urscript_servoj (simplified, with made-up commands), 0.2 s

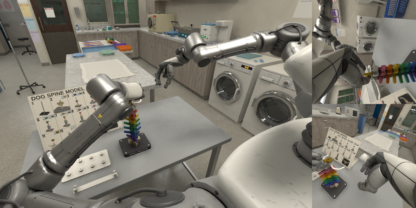R joints 107 62 -91 116 81 -46 78, 648 -49 1084, -9 33 -94, 97 26 0, 33, tips 15 26 134, 26 75 135, 7 75 135, -11 44 71. L joints 46 52 -25 137 57 -68 -28, 607 125 1058, 76 -6 -64, 2 100 -7, 12, tips 15 -31 134, 17 -71 135, 6 -47 78, -11 -44 71. Torso joints 630. Base. Camera 21 287 1394, 77 -37 -51, -43 -90 0
right: servoj([1.8597, 1.0890, -1.5850, 2.0282, 1.4175, -0.7960, 1.3572])
right: rq_move(174)
right: set_thumb([0.015, 0.026, 0.134])
right: set_index([0.026, 0.075, 0.135])
right: set_middle([0.007, 0.075, 0.135])
right: set_ring([-0.011, 0.044, 0.071])
left: servoj([0.8092, 0.9137, -0.4438, 2.3913, 0.9971, -1.1802, -0.4821])
left: rq_move(226)
left: set_thumb([0.015, -0.031, 0.134])
left: set_index([0.017, -0.071, 0.135])
left: set_middle([0.006, -0.047, 0.078])
left: set_ring([-0.011, -0.044, 0.071])
set_torso([0.630])
set_base([0.000, 0.000, 0.0000])

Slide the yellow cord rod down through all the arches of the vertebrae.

right: rq_move(175)
right: set_thumb([0.014, 0.027, 0.134])
right: set_index([0.026, 0.076, 0.135])
right: set_middle([0.006, 0.075, 0.135])
left: servoj([0.8475, 0.9341, -0.4168, 2.4142, 1.0434, -1.2114, -0.4487])
left: rq_move(198)
left: set_thumb([0.014, -0.022, 0.134])
left: set_index([0.016, -0.079, 0.135])
left: set_middle([0.007, -0.047, 0.080])
set_base([0.000, 0.000, -0.0002])
